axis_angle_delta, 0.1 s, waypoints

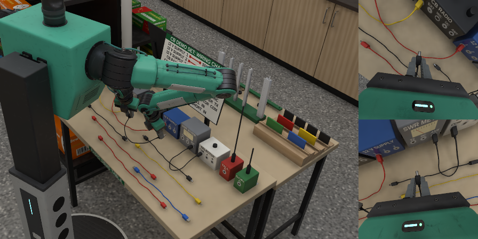R 398 -228 109, 30 -16 -94, -46 -89 0, 14. L 447 -23 107, 33 8 -94, 21 -98 0, 14. Base. Camera -886 -981 1335, 71 37 -60, 50 -86 7

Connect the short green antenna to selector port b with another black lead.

right position: 4.1 -3.9 0.0; rotation: 0.00 -0.02 1.00 17.6; gripper: 0.0
left position: 1.5 -7.3 0.0; rotation: -0.02 0.01 -1.00 12.2; gripper: 0.0
base: 0.0 0.0 0.0
